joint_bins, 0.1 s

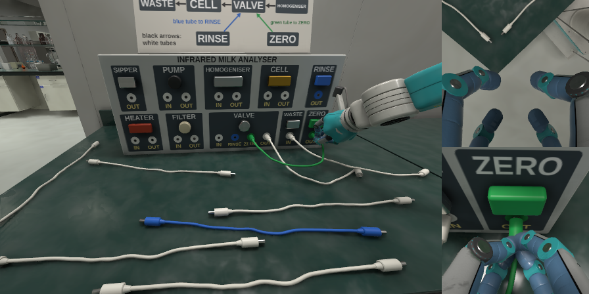R joints 75 59 -101 86 -159 33 51, 650 -342 61, 78 1 -62, -43 -72 -55, 0, tips 0 -3 122, 6 0 124, 0 9 123, -9 0 123. L joints 94 87 -60 125 -61 100 -26, 330 299 339, 0 0 -100, 0 -100 0, 40, tips 0 27 123, 27 0 123, 0 -27 123, -27 0 123. Torso joints 426. Base. Head -5 26. Camera 168 -7 270, 90 -7 -44, -8 -100 0

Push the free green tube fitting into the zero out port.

128 127 128 126 129 127 127 0 128 128 128 128 128 128 128 128 128 128 128 128 128 128 128 128 128 128 128 82 128 128 128 128 128 128 128 128 128 128 128 128 128 128 128 128 128 128
